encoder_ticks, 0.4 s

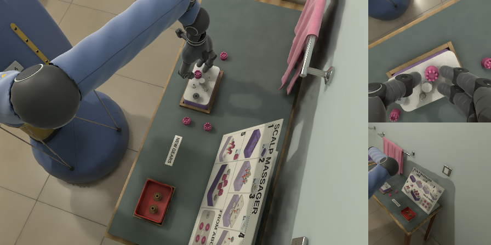R joints 120 -6 -107 92 -68 30 120, 643 281 111, -1 0 -100, 34 94 0, 27, tips 0 -25 177, 15 25 178, -15 24 178. Torso joints 479. Camera 942 -239 1114, -23 30 -93, 87 48 -5
3417,1977,836,3096,1271,2387,3409,27,0,-25,177,15,25,178,-15,24,178,479

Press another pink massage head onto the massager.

3386,1981,874,3085,1219,2360,3390,32,0,-28,177,15,27,178,-15,27,178,480
